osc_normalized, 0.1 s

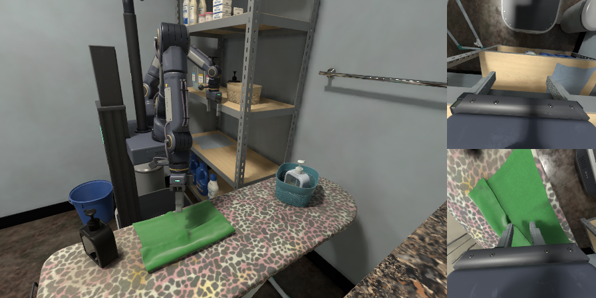R -44 -569 723, -12 -23 -97, 44 86 -26, 34. L 374 -48 892, 0 0 -100, 0 100 0, 110. Camera -237 -1126 1197, 50 77 -41, 85 -53 4

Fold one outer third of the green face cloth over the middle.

[0.080, 0.033, -0.014, 0.047, -0.020, -0.036, 0.37, 0.000, 0.000, 0.000, 0.000, 0.000, 0.000, -1.00]
